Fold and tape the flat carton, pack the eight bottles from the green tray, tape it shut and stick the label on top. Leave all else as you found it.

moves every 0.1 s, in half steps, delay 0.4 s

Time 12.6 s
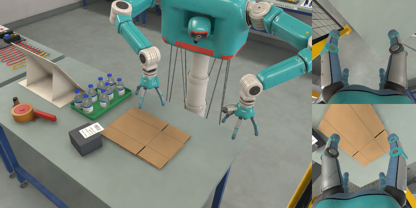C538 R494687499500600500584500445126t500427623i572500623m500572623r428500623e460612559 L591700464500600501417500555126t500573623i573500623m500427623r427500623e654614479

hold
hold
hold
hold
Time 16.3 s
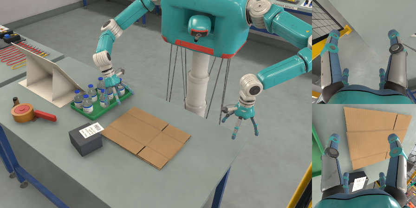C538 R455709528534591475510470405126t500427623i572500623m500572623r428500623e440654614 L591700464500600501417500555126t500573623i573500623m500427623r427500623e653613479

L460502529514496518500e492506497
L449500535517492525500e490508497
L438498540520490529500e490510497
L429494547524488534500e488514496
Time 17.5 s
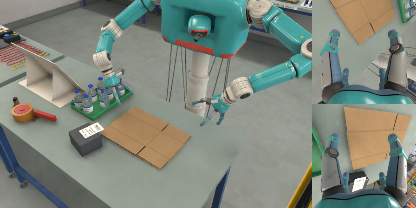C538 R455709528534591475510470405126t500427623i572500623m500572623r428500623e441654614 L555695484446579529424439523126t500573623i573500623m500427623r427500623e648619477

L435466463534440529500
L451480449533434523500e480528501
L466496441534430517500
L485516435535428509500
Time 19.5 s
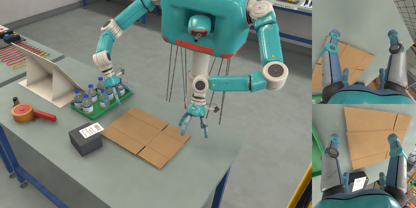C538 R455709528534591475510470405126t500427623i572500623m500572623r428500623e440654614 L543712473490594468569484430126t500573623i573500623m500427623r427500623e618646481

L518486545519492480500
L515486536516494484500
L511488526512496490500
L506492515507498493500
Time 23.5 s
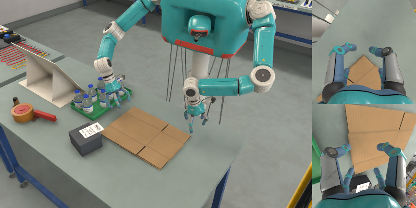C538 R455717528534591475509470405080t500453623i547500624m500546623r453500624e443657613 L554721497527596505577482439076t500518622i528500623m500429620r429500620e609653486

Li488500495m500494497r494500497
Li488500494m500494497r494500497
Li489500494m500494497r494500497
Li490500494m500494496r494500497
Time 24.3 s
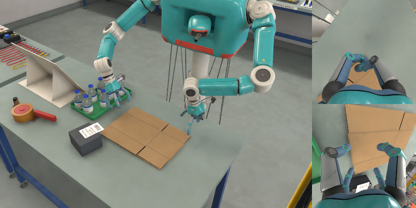C538 R455717528534591475509470405080t500453623i547500624m500546623r453500624e443657613 L554721497527596505577482439064t500481598i495500608m500404609r406500610e609653486

R502570500 L500572500
R504552503 L502554500
R502534502 L500536500
R500524502 L500526502
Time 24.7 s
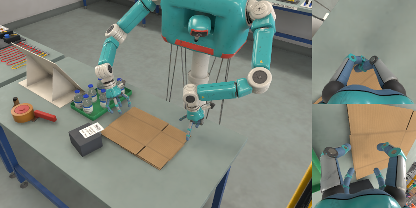C538 R455728527534590475509470405080t500453623i547500624m500546623r453500624e446660612 L554731497527596506577482439066t500481597i491500606m500402607r403500607e608656489

R502518500 L502520502
R502518502 L502518500m500501501r498500499
L502514500m500503503r498500499
Lm500504503
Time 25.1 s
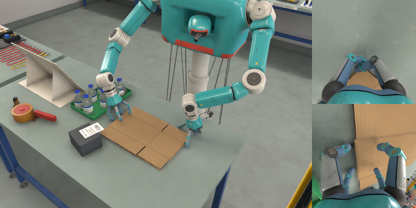C538 R455738527534590474509470405080t500453623i547500624m500546623r454500623e451664608 L554742496527596505577482439066t500481597i491500606m500402606r403500607e605661493

Rt500500501 Lm500504503r503500503
R504514503r498500501 L500508500r502500502
R506508499r497500501 L496506499m500506504
R508502497 L490504501r501500501
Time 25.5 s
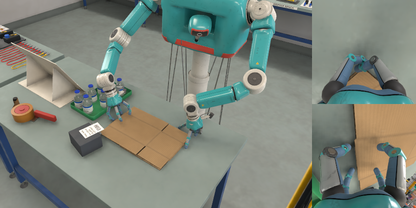C538 R455738527533591475509470405079t500453622i547500624m500546623r454500623e451664607 L554744496524597504578483440068t500481597i491500606m500400605r399500604e606662494

R513496494 L488502498
R515492492 L490502499m500496497
R516492490
R516494488r501500500 L496504499m500495496
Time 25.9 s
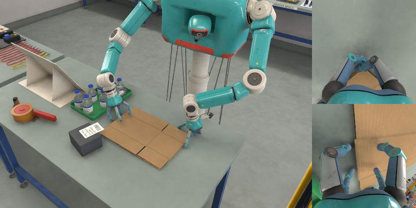C538 R455738527533591475509471405079t500454623i547500624m500546623r454500623e451664607 L553743497523597505578484439064t500481597i491500606m500404608r399500604e606662494

R518496486500500500500 Lm500496496
R520496489 L502502502
R523496497t500504500i496500500m500495500r504500500 L507502511m500499500
R525496508t500511499i485500498m500485499r515500499 L509502519
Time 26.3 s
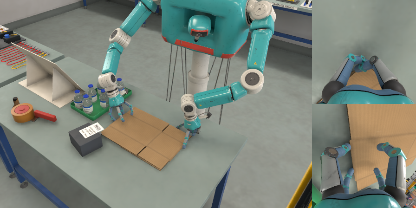C538 R458737525534591475509470405080t500453623i547500624m500546623r452500624e452664607 L551743496525597505578483440067t500481597i491500606m500401606r400500605e604662494

R524496514t500519497i475500495m500475495r527500496 L512500526m500505505
R524496516t500518497i478500495m500478495r527500495 L512500530m500503503
R524494514t500512498i492500498m500492498r518500497 L512500532m500502502
R525494510t500510499i499500501m500499501r512500498 L506502531504504499500m500500501
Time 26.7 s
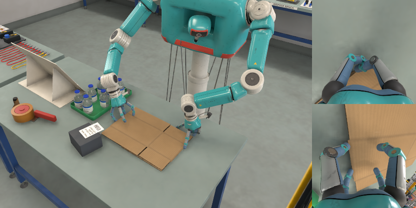C538 R461737525533591475509471405079t500452623i545500623m500544623r450500623e452665606 L552743496526597504579482441070t500481597i491500606m500398602r399500603e604662494

R520494503t500506500i506500503m500505503r507500500 L494502527502496498500
Rt500504500i507500502m500507502r504500500 L484500524503492496500m500502502
R513494496t500502500i507500501m500507501r503500500 L483500520503496496500m500504504
Rt500501500i506500501m500506501r503500500 L486502514502500498500m500504503
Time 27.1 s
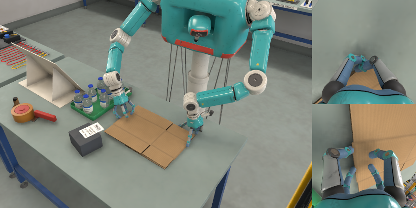C538 R463738529532591475509471405048t500462622i524500619m500523619r462500622e452666611 L555743500526597505580482443069t500481597i491500606m500399604r399500603e607663494

Ri505500501m500505501r502500500 Lm500503502
R513496494t500501500i504500501m500504501 L488504510m500503502
Rr502500500 Lm500502502
Ri502500500m500502500 Lm500499500
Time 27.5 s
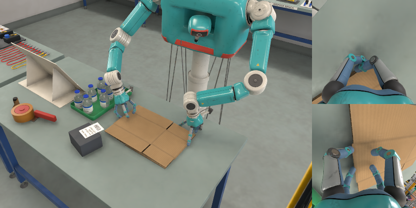C538 R464737530532591475509471405056t500461623i531500622m500530622r460500623e451666612 L555743503525596508584483449065t500481597i491500606m500403608r398500602e608664495

R513494494i502500500r502500500 Lm500497498
R515490494t500502500 L488504510499502496500m500496496
R517484494m500501500 L486504512m500497497
R517478494t500502500 L484504512499500496500m500498498
R517474494 L482504514499498494500m500496496
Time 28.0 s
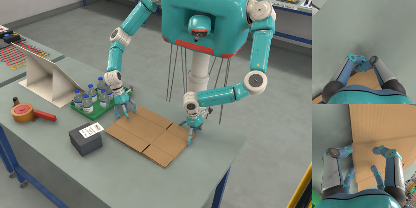C538 R464737530532591475509471405062t500460623i535500623m500535623r458500623e451666612 L554743503524597509585484449064t500481597i491500606m500404608r397500602e608664495

R517472494 L480504515499496494500
R517470496 L478504515m500496495
R517470496 L478506515499498496500
R514470498 L476506515
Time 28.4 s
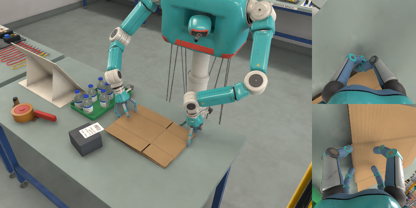C538 R465735530532591476510471405064t500458623i537500623m500536623r456500623e451665613 L554743503524597509585484450063t500481597i491500606m500405609r397500602e608664496

R514472498 L475506517497500494500
R512472498 L478504515499504494500
R508470499 L490502511500518498500m500493494
R506468499 L501500504504534503500
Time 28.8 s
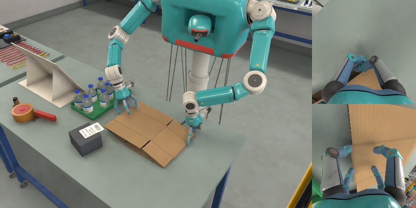C538 R466730530532591475510471405065t500457623i537500623m500536623r455500623e449664615 L553743504524597511587484453061t500481597i491500606m500406611r397500601e607664496

R504464499 L506494501507546505500m500494494
R504464501 L506492499509548505500m500497497
R502466500 L502494498510546503500
R502470500 L498496498508542501500m500498498
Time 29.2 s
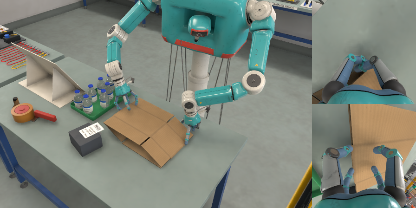C538 R466723531532591475509471405064t500458623i537500623m500536623r454500623e447663616 L551743505522597510586485451062t500481597i490500606m500406611r396500601e607664496

R504480499 L498498502504530501500
R504488499 L497498504504516501500
hold
hold
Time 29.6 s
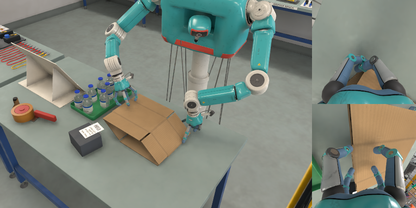C538 R466717532533591475509471405064t500458623i537500623m500536623r455500623e445660617 L553742503520598507569491428065t500481597i490500606m500403607r399500604e609662494

R504484499e492490499 L494498501502528500500
R502470500 L488498496504548501500
R502464500 L478500497504554501500
R502466500 L472500498504552503500
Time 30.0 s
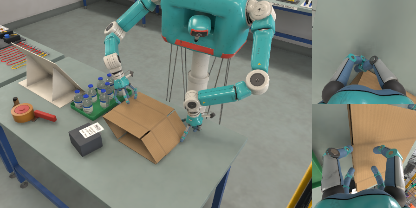C538 R465714532533591475509471405063t500459623i537500623m500536623r455500623e444659618 L554742502520598506561493421066t500481597i490500606m500402607r400500604e609661493

R502472500 L464500499504552503500r499500499
R504474501 L458500498504554503500r498500498
R513480494 L463500489501556504500
R525488483 L471500480501558504500r498500498
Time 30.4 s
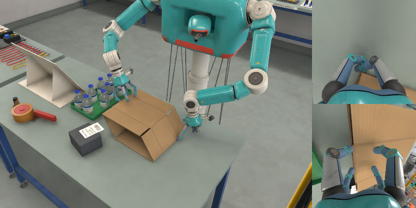C538 R465710532533591475509471405063t500459623i537500623m500536623r455500623e442657618 L552742500520598503544494411066t500481597i490500606m500402606r401500606e606659492

R540494473498500498500 L480498469501558504500r498500498
R547498468497500495500 L487496464503552508500
R540500471493498491500 L493492477510532518500
R531502478490498488500 L497490494517512525500r496500496
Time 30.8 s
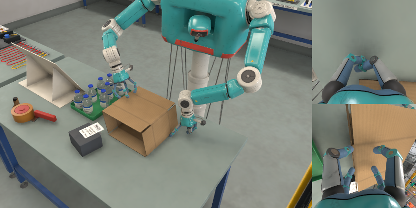C538 R466705532533591475509471405062t500460623i537500623m500536623r455500623e441655617 L544743498517598497505496400066t500481597i490500606m500402606r404500608e599657492

R529506484490500486500 L495490503518502529500r495500495
R526506486490500486500 L493490505518500529500r494500494
R522506485490500488500 L493490505519500525500
R518508488491500489500t500493500i509500500m500510500r497500500 L493492507517500523500r493500494
